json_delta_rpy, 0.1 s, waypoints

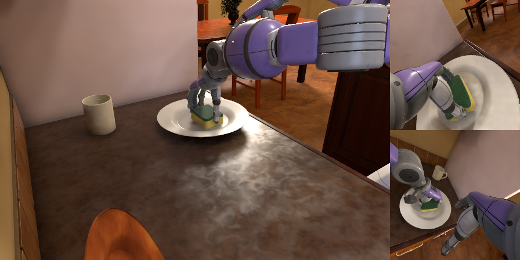R 470 40 209, 0 0 -100, 100 0 0, 96, tips 15 -12 123, 21 106 124, 4 106 125, -13 107 122. L 588 138 31, 0 0 -100, -71 71 0, 75, tips 15 -1 124, 21 -91 125, 4 -90 125, -13 -87 121. Camera 410 897 398, 24 -85 -48, -97 -26 -3

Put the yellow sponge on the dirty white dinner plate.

{"right": {"position": {"x": 0.2, "y": -0.6, "z": -0.2}}, "left": {"position": {"x": -0.3, "y": 0.5, "z": -0.7}, "grip": 0.62, "thumb": {"thumb_x": -0.7, "thumb_y": -6.2, "thumb_z": 0.4}, "index": {"index_x": 0.1, "index_y": 1.9, "index_z": 0.2}, "middle": {"middle_x": 0.1, "middle_y": 2.6, "middle_z": -0.2}, "ring": {"ring_x": 0.2, "ring_y": 1.4, "ring_z": 0.0}}}
